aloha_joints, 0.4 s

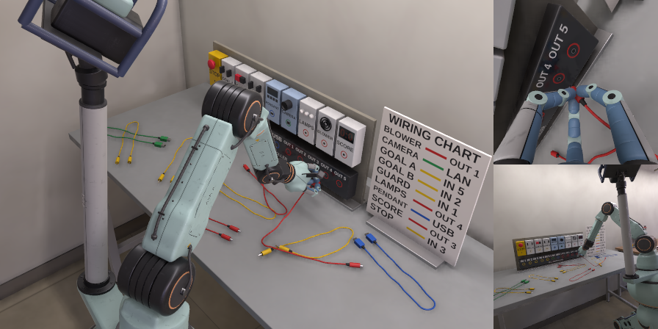R joints -27 32 110 44 -29 150, 586 229 72, 78 7 -62, -61 -6 -79, 6, tips 0 -9 143, 11 3 145, -12 3 145. Torso joints 230. Base. Camera -272 -687 1044, 45 67 -59, 83 -56 -1
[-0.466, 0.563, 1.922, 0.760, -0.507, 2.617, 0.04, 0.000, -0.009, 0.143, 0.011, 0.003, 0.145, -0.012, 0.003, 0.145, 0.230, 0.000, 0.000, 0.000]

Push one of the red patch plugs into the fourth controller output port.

[-0.477, 0.567, 1.874, 0.872, -0.495, 2.528, 0.00, 0.000, -0.008, 0.143, -0.002, 0.001, 0.138, 0.000, 0.002, 0.139, 0.230, 0.000, 0.000, 0.000]
